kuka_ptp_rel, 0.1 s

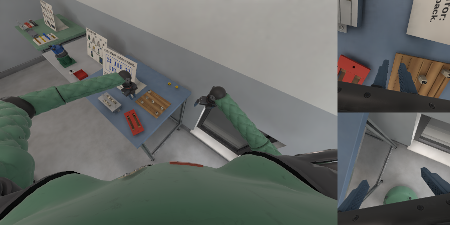R joints 0 39 -14 126 35 -93 44, 583 -310 107, 28 8 -96, -18 -98 -13, 110. L joints 62 45 -86 98 67 -77 -82, 747 226 77, 0 0 -100, 69 -73 0, 22. Torso joints 913. Base. Camera 131 -7 797, 52 -5 -85, -10 -99 0

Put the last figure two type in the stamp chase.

L: PTP_REL {A1 -0.04, A2 -1.20, A3 -0.36, A4 -0.11, A5 -0.40, A6 -0.09, A7 1.18}
SET_base({forward 0.0, left 0.2, turn_left 0.04})
